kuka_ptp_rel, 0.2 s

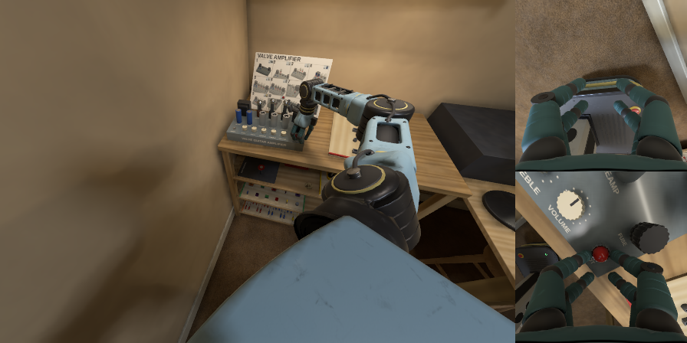R joints 50 83 -59 61 90 -80 69, 387 -652 889, 0 -1 -100, -4 -100 1, 23, tips 19 -20 131, 19 19 132, -19 18 131, -19 -18 131. L joints -1 31 -87 42 -152 14 50, 51 316 418, -10 0 -99, 98 -17 -10, 40, tips 19 28 131, 19 -28 131, -19 -28 131, -19 27 131. Torso joints 702. Base. Head -47 50. Camera 104 -58 1398, 44 -47 -77, -73 -68 0

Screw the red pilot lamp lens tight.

R: PTP_REL {A1 -0.05, A2 0.02, A3 0.07, A4 0.46, A5 -0.07, A6 -0.10, A7 6.93}
R: GRIP(20.7)
R: SET_thumb({thumb_x 0.0, thumb_y 1.3, thumb_z -0.3})
R: SET_index({index_x 0.0, index_y -0.8, index_z -0.7})
R: SET_middle({middle_x 0.0, middle_y -1.0, middle_z -0.4})
R: SET_ring({ring_x 0.0, ring_y 2.0, ring_z -0.4})
L: GRIP(40.1)
